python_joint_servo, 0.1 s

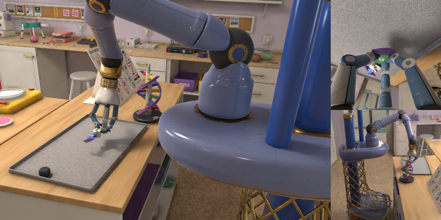R joints -18 65 -53 112 81 64 104, 457 -94 824, 4 29 -96, -99 12 0, 6, tips 0 -22 146, 5 2 146, -6 2 146. Torso joints 590. Base. Camera 84 736 1270, 17 -91 -38, -98 -20 4
arm.servo_j([-0.316, 1.131, -0.919, 1.951, 1.410, 1.124, 1.821])
arm.gripper.move(0.006)
arm.move_thumb(0.000, -0.022, 0.146)
arm.move_index(0.005, 0.002, 0.146)
arm.move_middle(-0.006, 0.002, 0.146)
torso.move(0.590)
base.move(0.000, 0.000, 0.000)

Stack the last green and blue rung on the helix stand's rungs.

arm.servo_j([-0.313, 1.129, -0.922, 1.950, 1.405, 1.127, 1.822])
arm.gripper.move(0.013)
arm.move_thumb(0.000, -0.007, 0.139)
arm.move_index(-0.015, -0.009, 0.131)
arm.move_middle(0.015, -0.009, 0.131)
